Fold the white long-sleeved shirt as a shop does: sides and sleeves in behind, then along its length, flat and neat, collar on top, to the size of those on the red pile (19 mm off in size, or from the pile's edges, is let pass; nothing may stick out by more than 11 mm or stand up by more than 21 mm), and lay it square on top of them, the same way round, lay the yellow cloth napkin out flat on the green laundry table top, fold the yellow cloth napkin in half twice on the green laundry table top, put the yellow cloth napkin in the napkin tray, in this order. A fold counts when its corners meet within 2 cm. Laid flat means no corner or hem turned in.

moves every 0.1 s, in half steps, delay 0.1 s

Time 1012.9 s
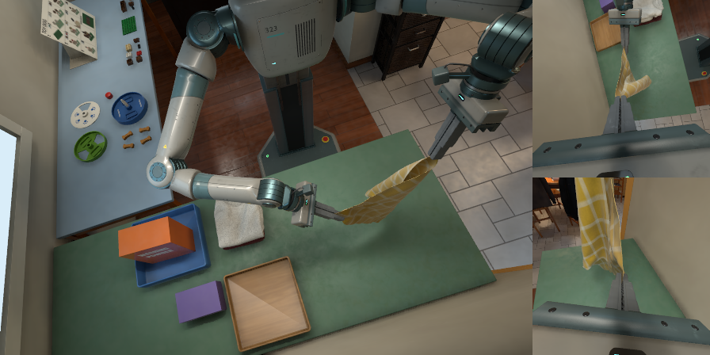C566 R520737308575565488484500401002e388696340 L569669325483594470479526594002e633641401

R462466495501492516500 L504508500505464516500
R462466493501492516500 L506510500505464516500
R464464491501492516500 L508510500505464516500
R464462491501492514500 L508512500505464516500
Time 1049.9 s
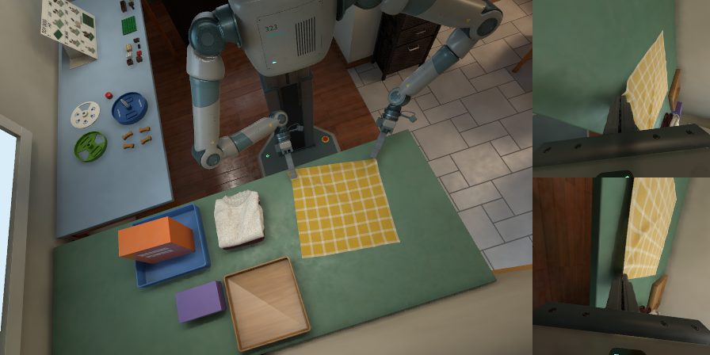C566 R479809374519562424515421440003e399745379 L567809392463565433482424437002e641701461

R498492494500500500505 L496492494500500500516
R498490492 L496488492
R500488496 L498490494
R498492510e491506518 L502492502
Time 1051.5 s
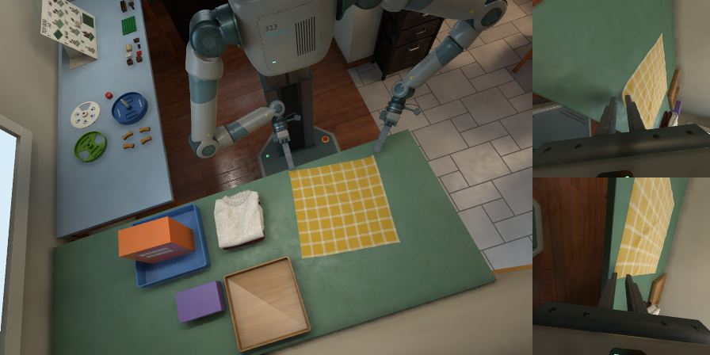C566 R477805385519562424515421440020e393749394 L571806399463565433482424437020e643696466

hold
R498496500 L498496500504496500500
R498494498502500500506 L498492498508494500503
R500488490508500500500 L496486496514486503500
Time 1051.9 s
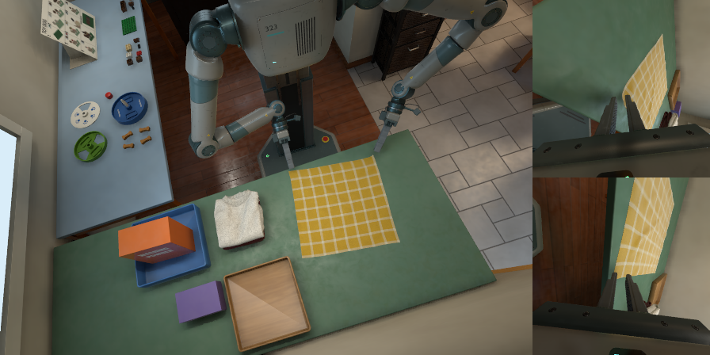C566 R477805384519562424515421440020e393749394 L571806398464565433483425436021e643696466

R501484484512500502504 L496480496520482503492
R501478482514500503500 L494476498526478505500
R503476484514500503500 L494476500530476505490
R503476484514500503500 L492478500530474505500
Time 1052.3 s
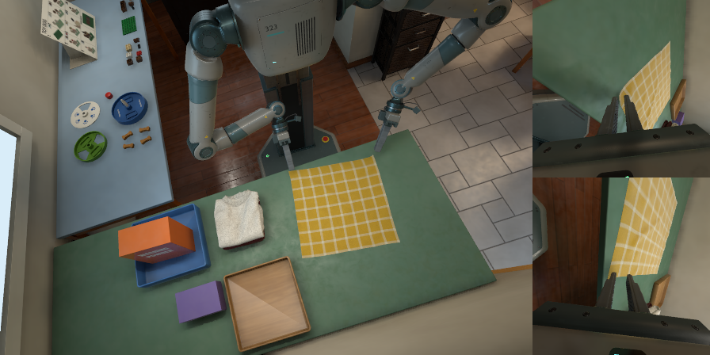C566 R477802382518567428516426435024e392748391 L571803398470573438492434426013e644693464

R503476484514500505504 L492480500530474505500
R501474482514500505500 L490484500530474507500e506484452
R501474484514500505500 L490486498530476507496
R501476482514500503500 L492490498530476505500
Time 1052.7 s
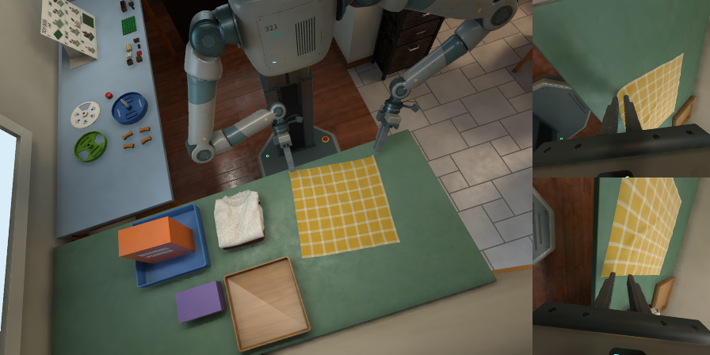C566 R478798379516574434518432429028e391746386 L569800397475582448507448415007e646690458

R503478480514500503506 L492494498530474505500
R503478480514500503500 L492496498528472503500
R503478482514500503505 L492498498524468503500e494506452
R501478480512500502500 L492498498522468501500
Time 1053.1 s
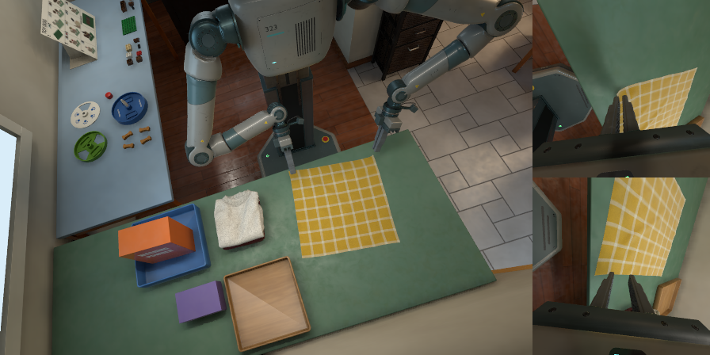C566 R479794375515579441519439423039e391743382 L569799396480589459523464410007e646689450

R501478480512500502504 L494498496520466501503
R501478480512500502500 L494502494520466499503
R503476480512500502504 L494504494520466499497
R501476482512500502500 L492504494522466501500
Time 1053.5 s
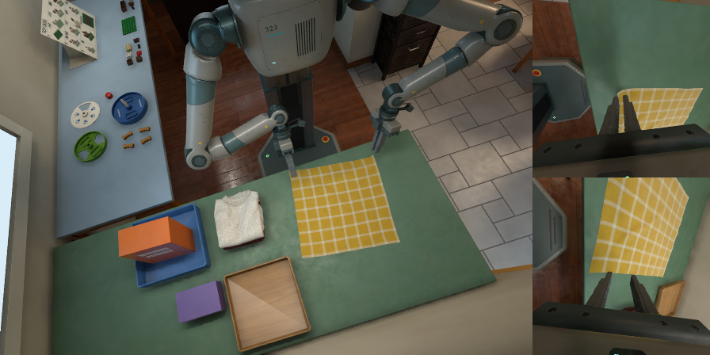C566 R479791371513584447520445419047e391741377 L568799395487594467542475413004e644691443

R501478480512500502504e507478468 L492504494520466501495
R501478478512500504500 L492506494520466501500
R501480478512500504504 L492508496520466501500
R501480478512500502500 L494510496520466501500
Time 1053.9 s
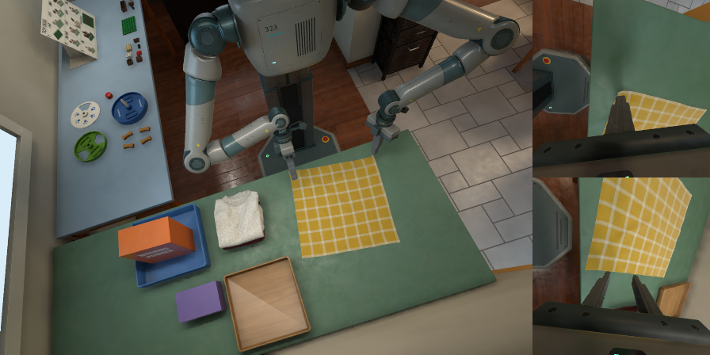C566 R480787368511588453521452415055e392738372 L567800394492597477559486421000e642694436

R501480478512500502504 L494512496520466501500
R501480478512500502500 L494514494520466499500
R503480480510500502500 L492514496520468499500
R501486484508500502500 L492510496516476499500
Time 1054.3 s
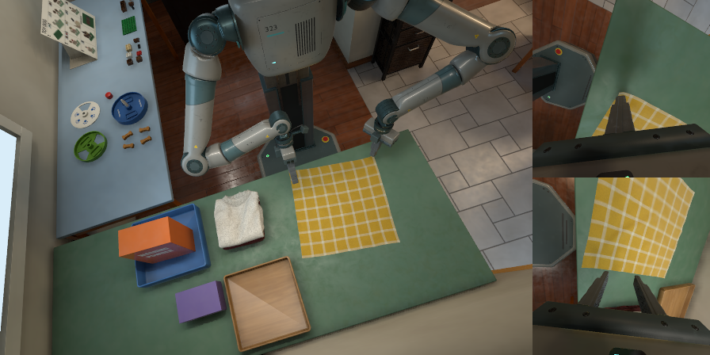C566 R480784364510591460522459412059e393735368 L566803393496599488574495433000e639696430

R500490488506500500500 L492508498510482500500
hold
R500496498502500500504 L496500502502496500500
hold
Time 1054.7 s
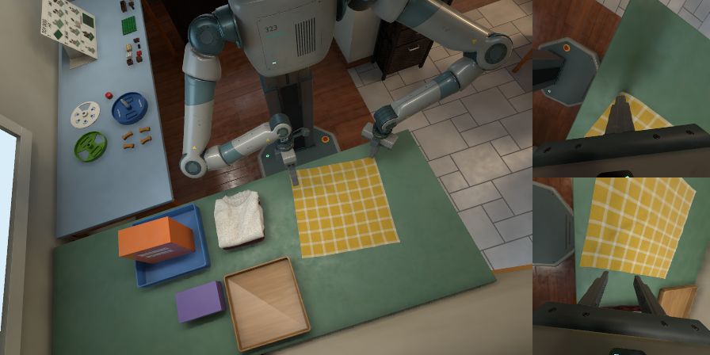C566 R481782361509593463522462410059e393733365 L565804393496600494581499441000e637698426

R498498500500500500497 L498498500
hold
R498500502
hold
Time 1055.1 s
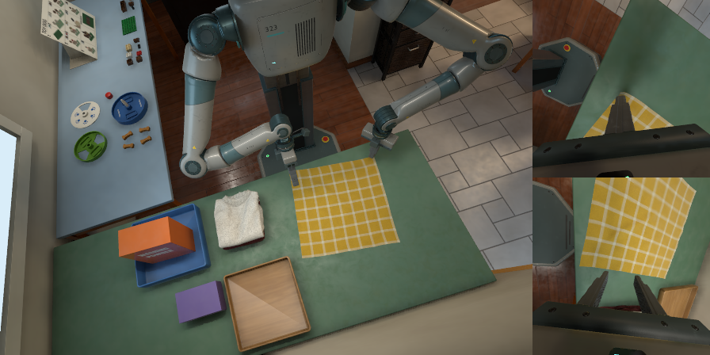C566 R481782361509593463522462410060e393732365 L565804392497600494581499441000e637698425

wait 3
L500504502
L502508502
L502512504
L502512504
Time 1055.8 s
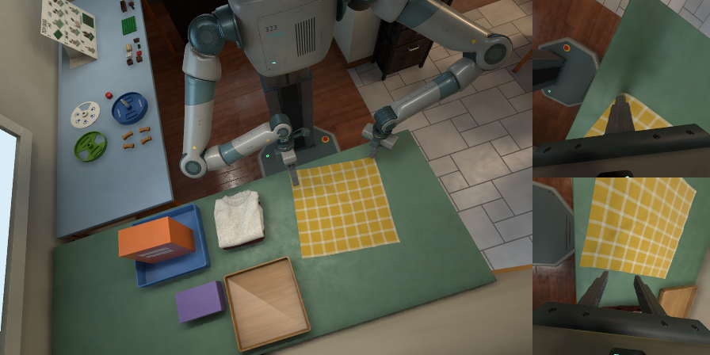C566 R481782361509593463522462410060e393733365 L565805392496600494581499441000e636698425

L502514504
L502514506
L502512506
L502512508
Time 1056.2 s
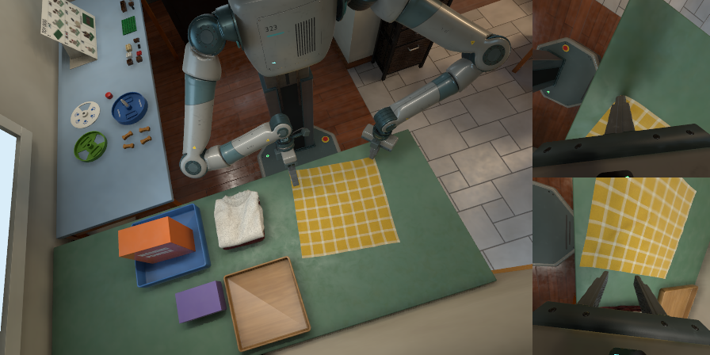C566 R481782361509593463522462410060e393733365 L566808393497600494581499441000e636699426

L502510506
L502510506
L500510504
L500510502
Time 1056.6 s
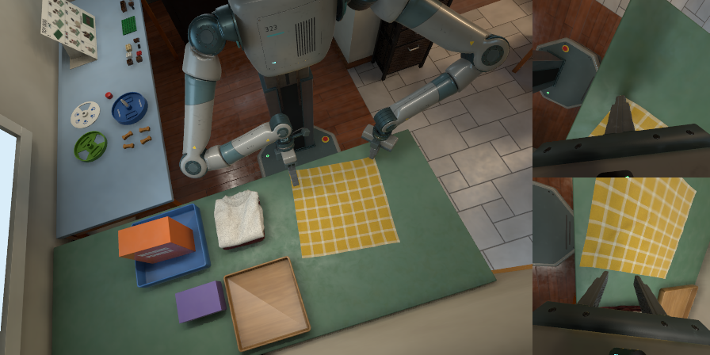C566 R481782361509593463522462410060e393733365 L566810394496600494581499441000e636700427

L498508502
L498506502
L498506504
hold
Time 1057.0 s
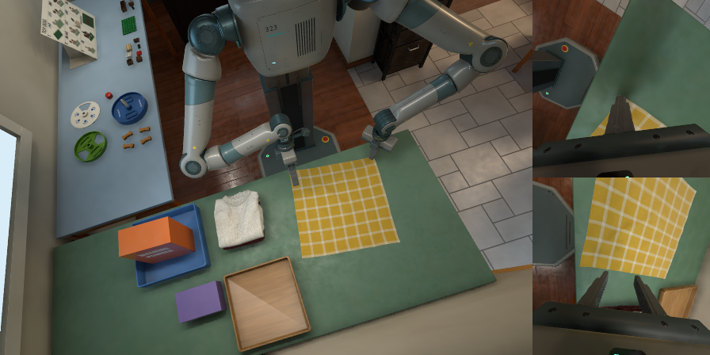C566 R481782361509593463522462410060e393733365 L566812394497600494581499441000e635701427

hold
L498498502
hold
hold
hold
hold
hold
hold
L500498502
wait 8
R500496490502500500505 L498486500500498500500
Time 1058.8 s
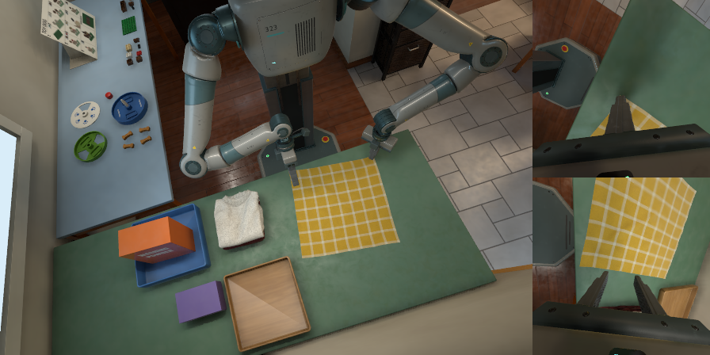C566 R481782361509593463522462410060e393733365 L566812394496600494581499441000e635701427

R503494476 L496472500500496500500
R504494460506500502500 L496452500500490500500
R506496450508500502500 L498440500500482500514
R506494448508500502500 L498436496500472500509
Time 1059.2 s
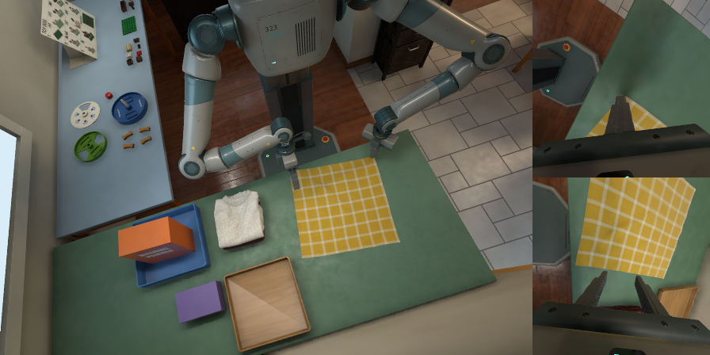C566 R482782357509593465522464409065e394731363 L566807394497600494583499444000e636700427

R506494450508500502500 L500442490500462502500
R506492458506500500500 L501450482500456502506
R505490464506500500503 L503456474498454500512
R503490470506500500500 L503460466498454500500
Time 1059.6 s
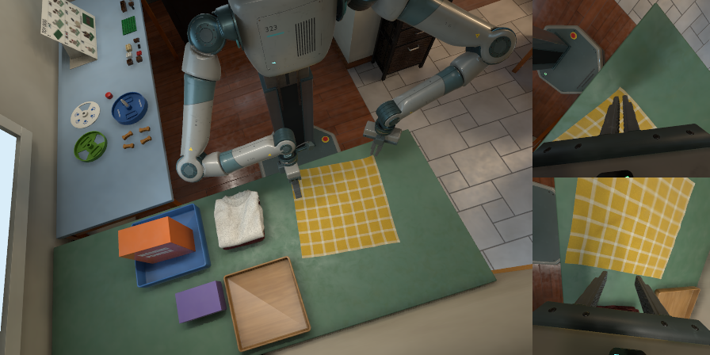C566 R483781348507595470523469408065e394727359 L566797392497600493593500464008e639696429

R503490474506500500503 L505466462500454500518
R503492476506500502500 L506468458500454500500
R503496478508500502500 L506470454500454500507
R503496478 L506472452498454500500
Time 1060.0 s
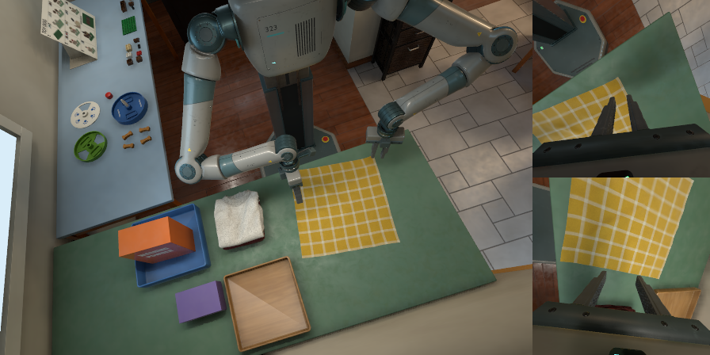C566 R484780343506596474523473407069e395725356 L568791385499600492600500492033e639695427

R501496478506500500503 L506474452498454502506
R501496478506500500500 L504476454498454502500
R501496478508500502500 L504476454498454500505
R501494476 L506476454500454500500
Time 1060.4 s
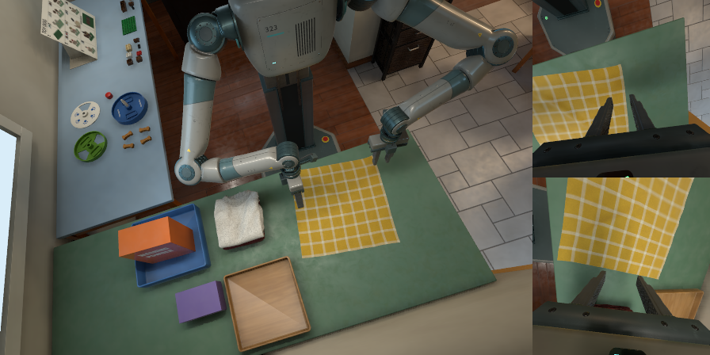C566 R484779339506597478523477405072e396723354 L569787376500600491598501520044e638695425

R503492474506500502500 L506476452500454502505
R503492472506500500500 L506478452500454504500
R503492472506500500503 L506480454498454504505
R505494474506500500500 L508480452498454502500
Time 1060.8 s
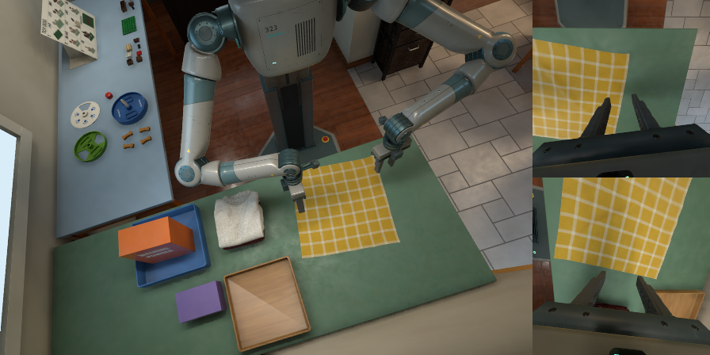C566 R485779334505598482524481405072e397721352 L570783368501600492589503546054e636695421

R505494472 L508480452500454502505
R503494472504500502500 L508480450500454502500
R501494472504500502500 L508482450500454504505
R501496474506500502500 L506484448498454504500
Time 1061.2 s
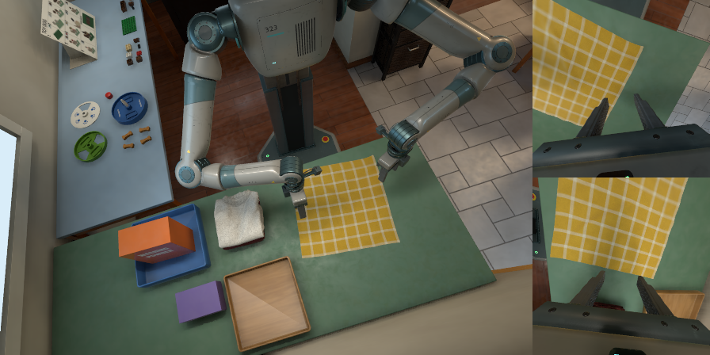C566 R486778329504599485524484404075e399719349 L572780359502600492572504569064e634696417

R503494476506500500503 L506484448498454504505
R503494474506500500500 L504486444498454504500
R503494472504500500500 L506486442500454502505
R501494472504500500500 L508488438500454502500
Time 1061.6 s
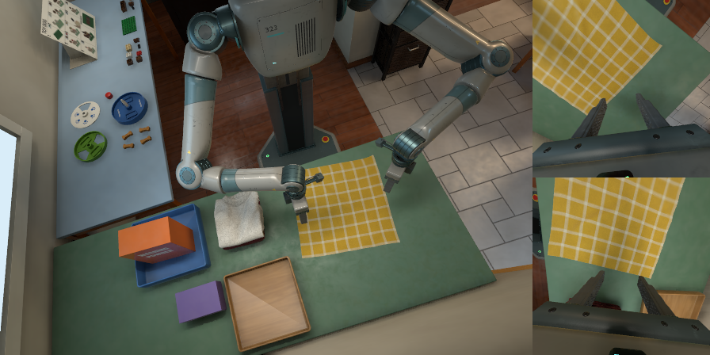C566 R487777324503599488524488404078e401717347 L573778349502600492550506586074e632696414

R501494472504500500500 L510490438500454502504
R503494474506500502500 L512492440498456504500
R503496478506500502505 L510494442498458504500
R503496484 L510494454498466502500
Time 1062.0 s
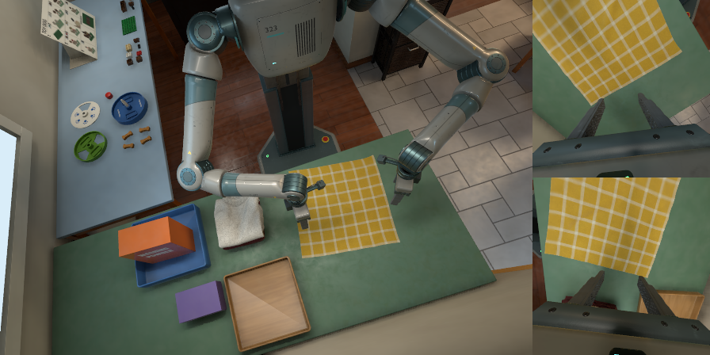C566 R487777319502600492524492403078e403715345 L575777338502600493524506597078e629698408

R502496488 L505496468500476502500
R500496494500500500497 L503496484
L500496494498496500505
hold
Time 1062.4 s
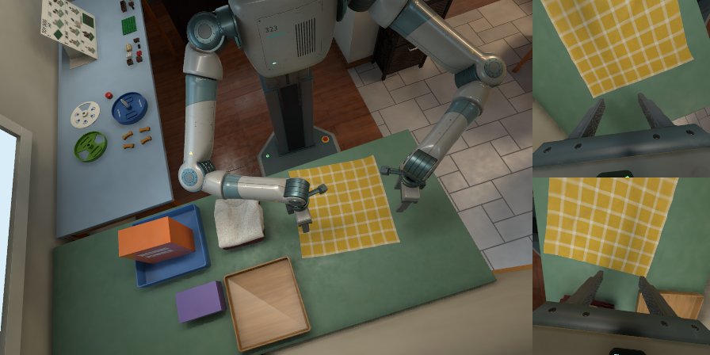C566 R488776317502600493524493403080e404714344 L576776333501600493511507599078e626698405

hold
L498498502500500500497
hold
L498498502
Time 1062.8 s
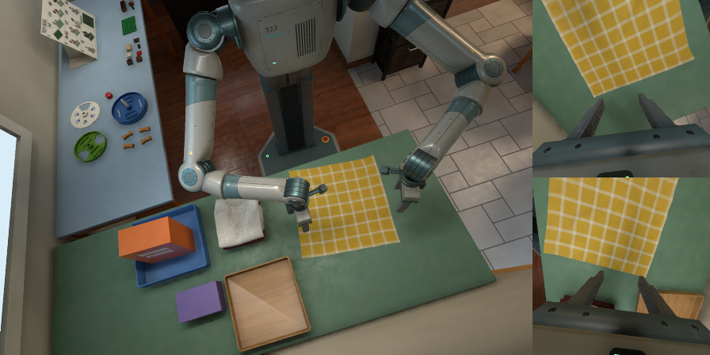C566 R488776317502600493524493403080e404714344 L576776333502600493511507599080e626698405

hold
hold
R496500494502502500503 L498502492500498500500
R495504482502502500492 L499508480502494500491e485498475
R493514464504504500500 L500516460504490500500
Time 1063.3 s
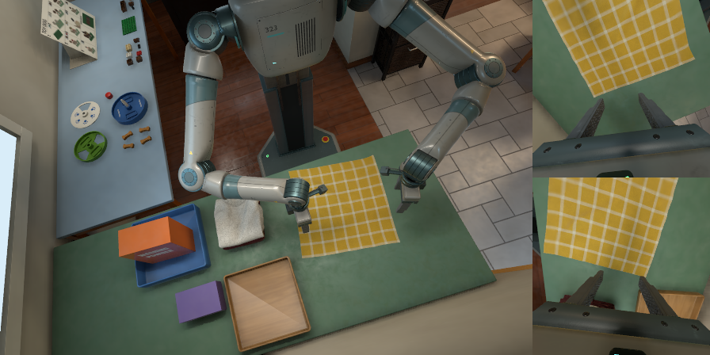C566 R488776316501600494523493403083e404714344 L576777332501600493510507599080e626698405

R492524452506506500490 L502524444506486500489
R490534444508508500500 L500532436508484500500
R492542444508508500493 L500536434508482500493
R490546444508508502500 L502542438508482500500
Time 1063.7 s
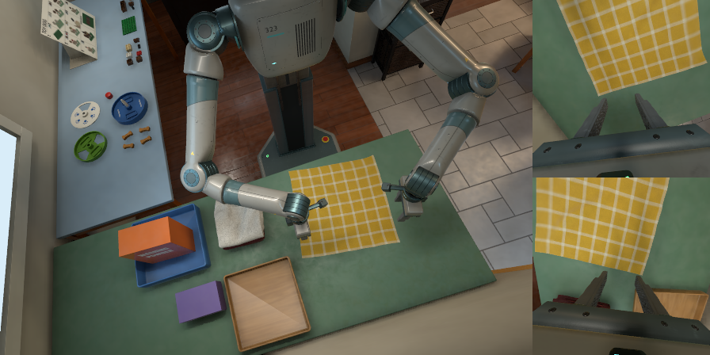C566 R487781308501600498520498402058e407713343 L577782322501600497502502600057e620699397

R492546446508508502493 L502546444508482502493
R494546450508508500500 L502550448508482502500
R498548454508508500493 L502554450506482500494
R502554460508506500500 L502558452506486500500
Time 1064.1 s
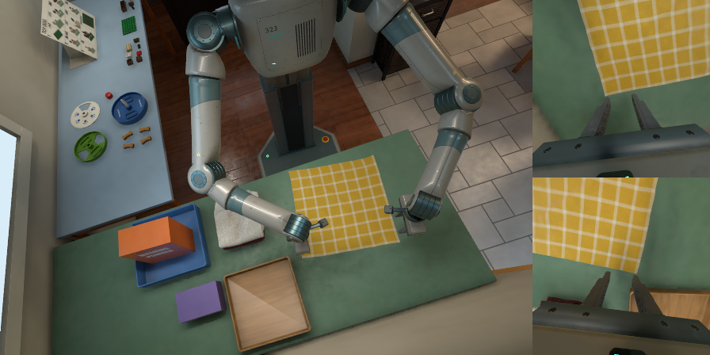C566 R485790298500600504515504401044e413714342 L577790312500600504491496600044e609703388

R503560464506504502494 L502560458506492500494
R503564468506502502500 L503562466506498500500
R503562472504500500500 L503562472504500498500
R501550480502500500500 L503552482504500498500
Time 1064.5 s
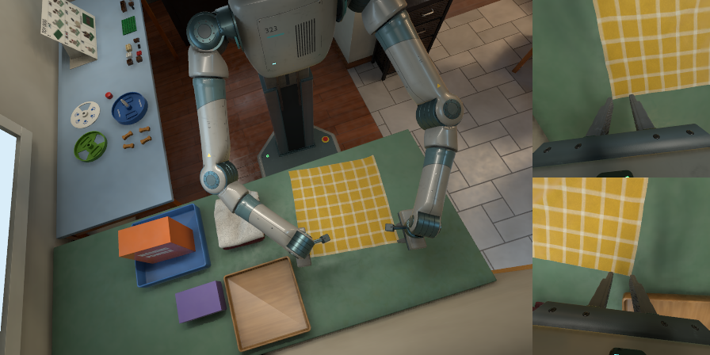C566 R486801291499600509513509401038e423715342 L578801304498600508486492599038e596706379

R498536488 L502536490
R498518496500500500500
R500506500500500500503 L500504502498500498503
hold
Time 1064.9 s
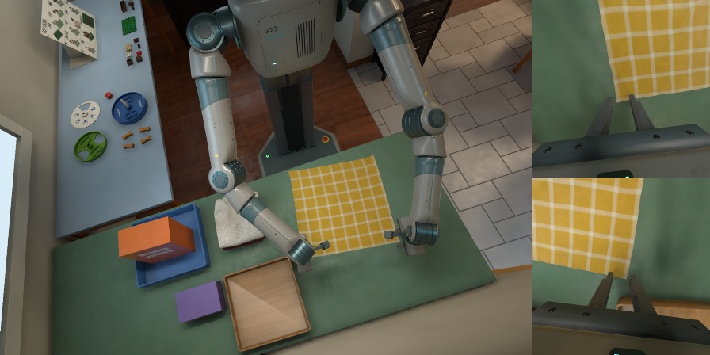C566 R486807289499599511513511401038e430716342 L578807302499599510486490598038e585708374

R500498502498500500495
L500498502500500500495
hold
R498498502500500500500
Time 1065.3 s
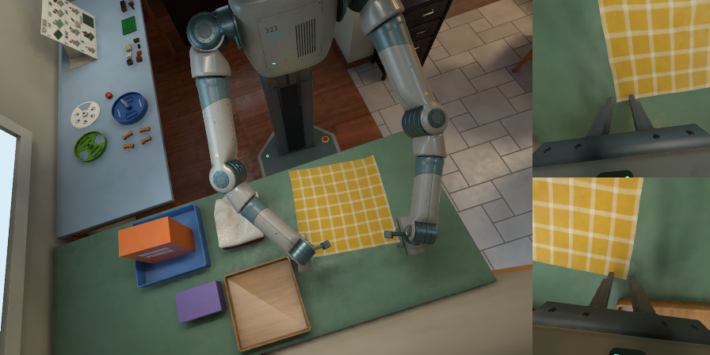C566 R486807289499599510513510401036e430716342 L579808302499600510486490599036e585708375

hold
hold
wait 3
R500496502 L500496506
hold
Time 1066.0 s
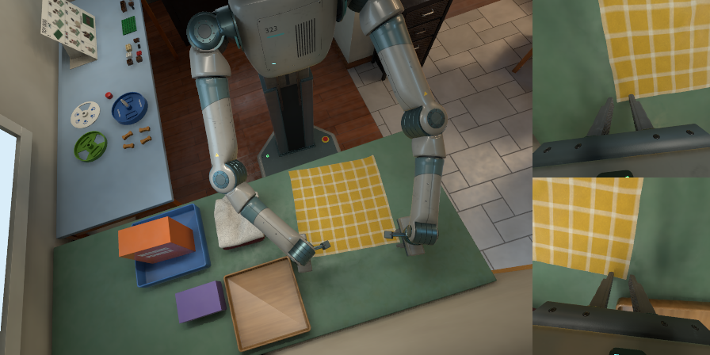C566 R486807289499599510513510401036e430716342 L578808302499600510486490599036e584708374

L500496506
hold
R500498502
hold
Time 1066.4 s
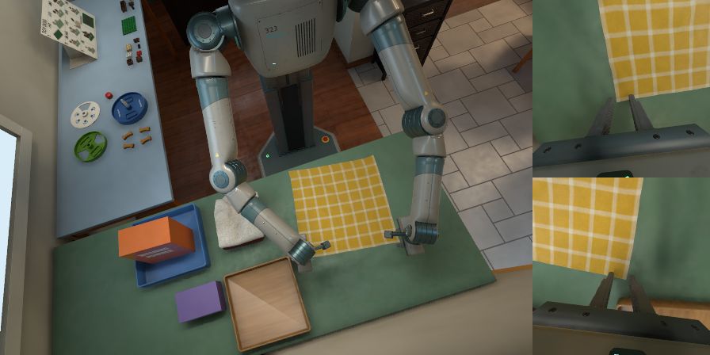C566 R487807289499599510513510401036e431716342 L579808302499600510486490599036e585708375

hold
R500500504
R500502504 L498498506
R502506506 L498502508
R502508508 L498506508
R502510508500498500500 L498508508
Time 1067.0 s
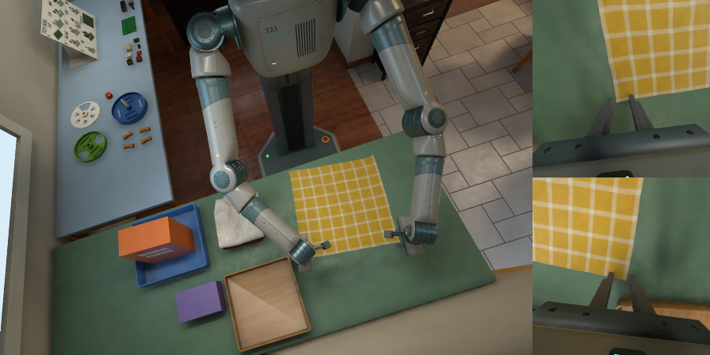C566 R487808289499599510513510401036e431716342 L578808302499600510486490599036e585708375

R502510508 L498506508
R500508506 L496506508
R498506506 L496504508
hold
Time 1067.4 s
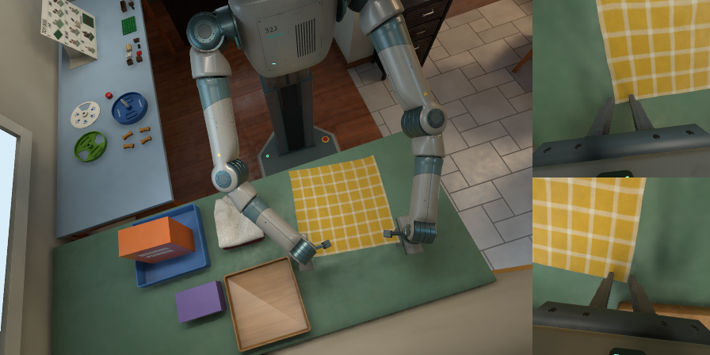C566 R487810290499599511514511402036e432717343 L578810303499600510486490599036e585709375

L498500506
hold
hold
hold
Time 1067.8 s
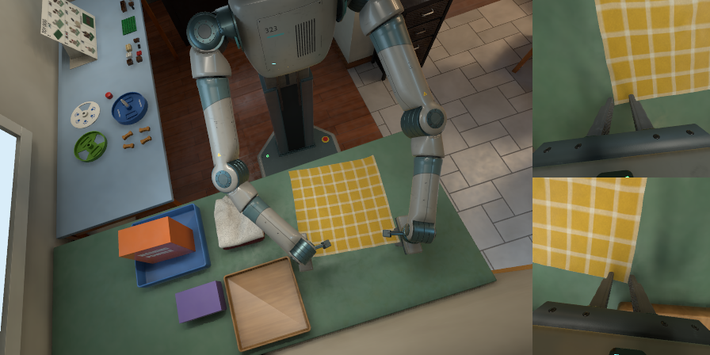C566 R487811290499599510514511402036e432717343 L578810303499600510486490599036e585709375

hold
R500500502 L500500504
R500504504 L500502504
R500506504 L498506504
R500508504 L498506504
R500506504 L498506504
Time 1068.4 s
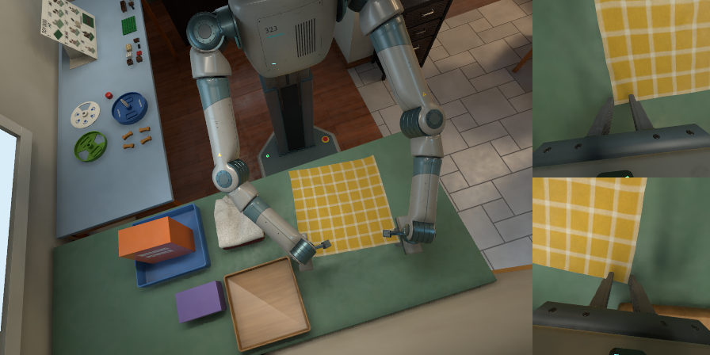C566 R487812290499599511514511402036e432717343 L578811303499600510486490598036e584710375

R498506504500500500495 L500504504500502500495
hold
R498504504
L500502504
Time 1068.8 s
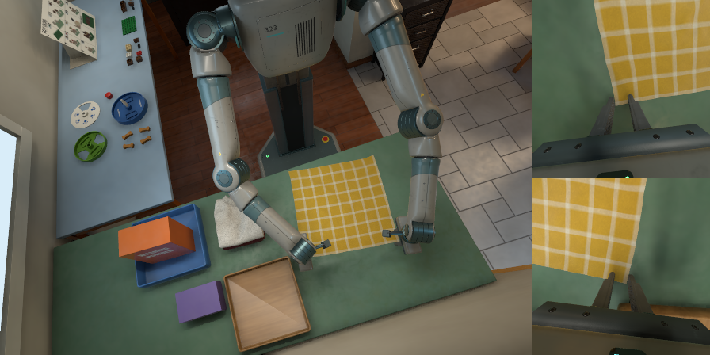C566 R487812290499599510514510401030e433717344 L578812303499600510487490599031e582710375

R500502504500500500495 L500502504500500500495
hold
R498502504502500500495 L498500506500500500495
hold
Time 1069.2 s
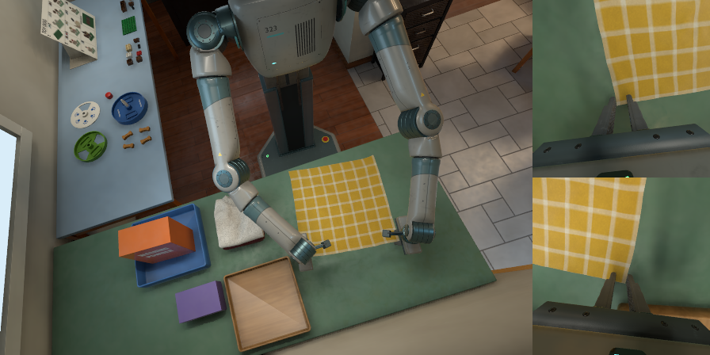C566 R487812290499600510514510401025e433717344 L578812303499600510487490599026e583710375

R498500504502500502495 L500500506500500500495
hold
R498502504500500500495 L500500506500500500495
hold
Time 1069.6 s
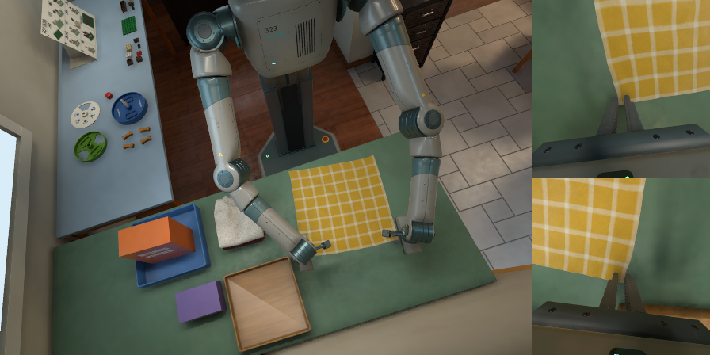C566 R487812290498599511513511401015e434717343 L578812303499600509487490599016e583710375

R498500504500500500497 L498498504500498500497
L498500504
R500502504500500500495 L498500504500500500494
hold
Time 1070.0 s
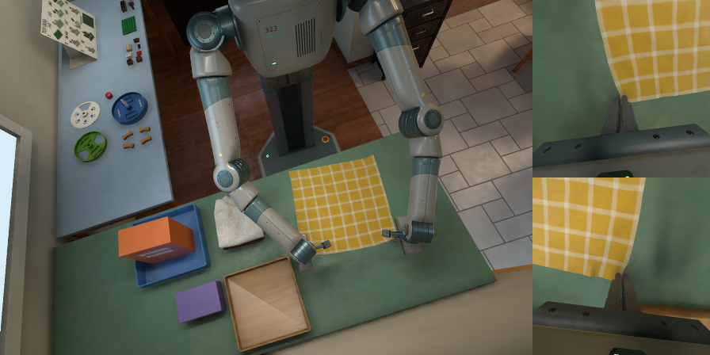C566 R487812290499599511513511401005e433717343 L578812304499600510486490599006e583710375

hold
hold
L500500504
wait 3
R498496504 L500496504
R500490504 L498490506
